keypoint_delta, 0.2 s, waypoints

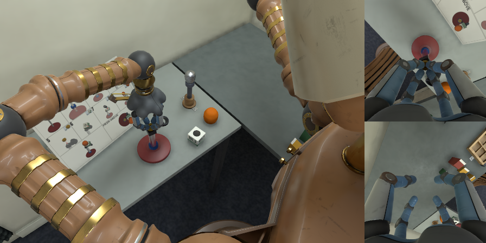R 671 705 790, 0 100 0, -86 0 -51, 70, tips 0 -45 179, 45 0 179, 0 45 179, -45 0 179. L -119 788 580, 0 100 0, -75 0 66, 14, tips 0 16 179, 17 0 179, 0 -17 179, -17 0 179. Camera 973, 0 80 60, 100 0 0

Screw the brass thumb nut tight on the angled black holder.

R500500500504500502497500498t500500500i500500500m500500500r500500500 L500513500496499502504499499i500500500m500500500r500500500
